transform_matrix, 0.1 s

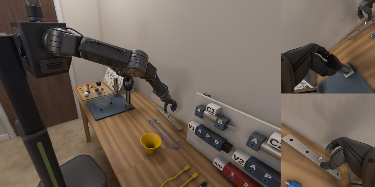R 588 -441 70, 0 0 -100, 93 -37 0, 42, tips 12 12 105, 20 66 105, 5 67 106, -8 34 55, -18 33 50. L 495 -127 184, 1 -1 -100, -97 24 -1, 37, tips 13 -12 105, 20 -61 106, 5 -61 105, -9 -35 47, -18 -35 42. Base. Camera -139 -853 590, 65 62 -44, 69 -72 2
right matrix: 0.373 0.928 0.001 0.588 0.928 -0.373 -0.002 -0.441 -0.001 0.002 -1.000 0.070; gripper: 0.042; thumb: 0.012 0.012 0.105; index: 0.020 0.066 0.105; middle: 0.005 0.067 0.106; ring: -0.008 0.034 0.055; little: -0.018 0.033 0.050
left matrix: -0.239 -0.971 0.007 0.495 -0.971 0.239 -0.015 -0.127 0.013 -0.011 -1.000 0.184; gripper: 0.037; thumb: 0.013 -0.012 0.105; index: 0.020 -0.061 0.106; middle: 0.005 -0.061 0.105; ring: -0.009 -0.035 0.047; little: -0.018 -0.035 0.042
base: 0.000 0.000 0.000

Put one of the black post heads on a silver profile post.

right matrix: 0.373 0.928 0.001 0.588 0.928 -0.373 -0.001 -0.441 -0.001 0.001 -1.000 0.070; index: 0.019 0.067 0.105; little: -0.017 0.033 0.049
left matrix: -0.240 -0.971 0.009 0.495 -0.971 0.240 -0.015 -0.127 0.013 -0.012 -1.000 0.180; gripper: 0.022; thumb: 0.014 -0.033 0.100; index: 0.019 -0.050 0.103; middle: 0.005 -0.051 0.102; ring: -0.009 -0.036 0.047
